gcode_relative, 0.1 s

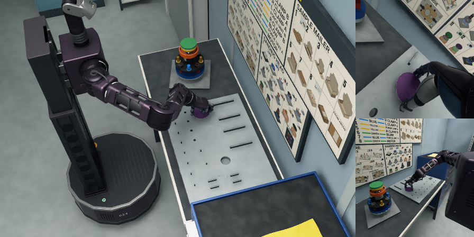R 482 -195 47, 0 0 -100, 100 -3 0, 71, tips 13 -2 105, 20 82 106, 5 82 105, -8 35 51, -18 33 46. Base. Camera 131 -1399 1577, 12 61 -78, 96 -28 -7

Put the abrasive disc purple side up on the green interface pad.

G91 G1 X0.9 Y4.9 Z0.6 A0.0 B0.0 C0.0 S56.8
